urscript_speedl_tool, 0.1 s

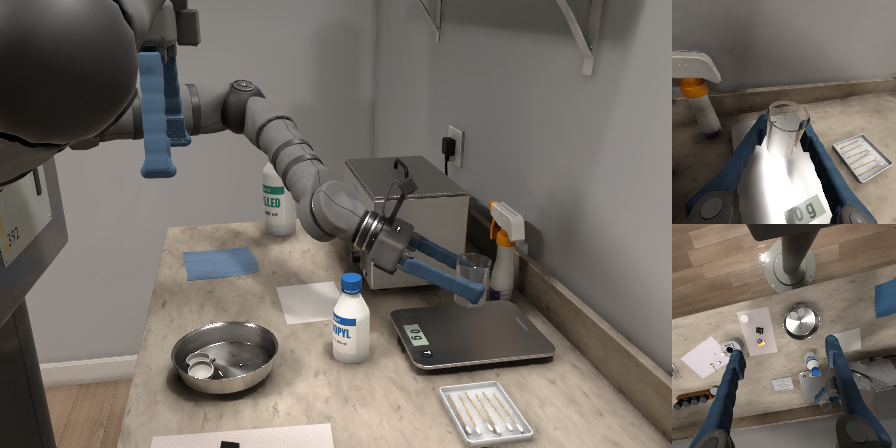R -191 164 668, 0 100 0, -11 0 99, 124. L 210 415 835, 89 38 -26, -28 0 -96, 46. Camera 511, 0 36 93, 100 0 0

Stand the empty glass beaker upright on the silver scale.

speedl(in_tool([0.000, 0.000, 0.000, 0.00, 0.00, 0.00]), a=5) # right
rq_move(0) # right
speedl(in_tool([-0.026, -0.003, 0.014, 0.00, 0.00, 0.00]), a=5) # left
rq_move(180) # left
